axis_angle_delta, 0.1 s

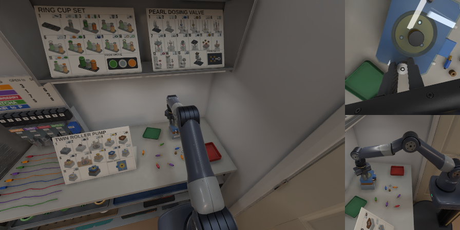R 705 -3 133, -1 0 -100, -73 -68 0, 18. Base. Camera 27 136 774, 77 -16 -62, -20 -98 0

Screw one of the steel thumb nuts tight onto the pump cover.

position: -0.1 0.1 -0.1; rotation: -0.02 0.01 -1.00 29.0; gripper: 0.9
base: 0.0 0.0 0.0
